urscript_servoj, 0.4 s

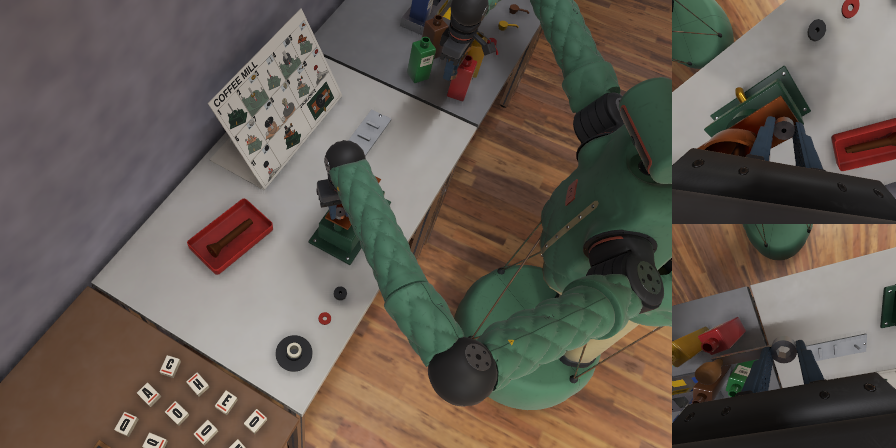R joints 116 67 -84 130 -62 106 -91, 509 -303 242, 0 0 -100, 38 93 0, 33. L joints 117 40 -106 105 110 -87 -5, 741 136 153, 0 0 -100, 92 39 0, 26. Torso joints 481. Camera 691 897 1384, 4 -51 -86, -99 -15 4
servoj([2.0308, 1.1769, -1.4649, 2.2726, -1.0861, 1.8447, -1.5835]) # right
rq_move(177) # right
servoj([2.0458, 0.6931, -1.8471, 1.8347, 1.9187, -1.5135, -0.0911]) # left
rq_move(195) # left
set_torso([0.481])

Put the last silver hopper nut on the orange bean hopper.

servoj([2.0315, 1.1759, -1.4651, 2.2720, -1.0856, 1.8470, -1.5831]) # right
rq_move(254) # right
servoj([2.0375, 0.6937, -1.8483, 1.8388, 1.9117, -1.5062, -0.0878]) # left
rq_move(255) # left
